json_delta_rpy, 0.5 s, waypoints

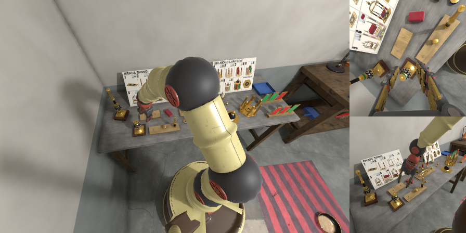R 596 61 192, 33 3 -94, -91 -25 -33, 53. Camera 39 155 916, 50 -30 -81, -50 -86 0

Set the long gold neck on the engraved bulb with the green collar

{"arm": {"position": {"x": -78.3, "y": -167.9, "z": 5.9}, "rotation": {"roll": -4.4, "pitch": 14.0, "yaw": 6.2}, "grip": 0.38}}
